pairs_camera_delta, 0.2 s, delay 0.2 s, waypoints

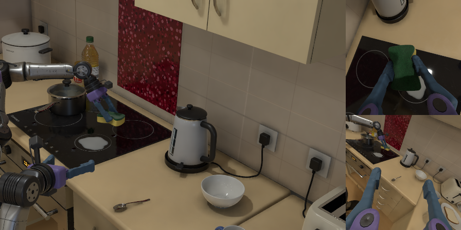R -259 123 1232, 33 -17 93, 94 9 -32, 100. L -246 1 1944, 50 84 20, -31 39 -87, 40. Camera 990, 6 -90 -43

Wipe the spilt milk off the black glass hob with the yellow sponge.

R: position x=+0 y=+0 z=+0 | L: position x=-47 y=-5 z=+45 rotation rx=+1.0 ry=-16.3 rz=-7.3 grip=-1
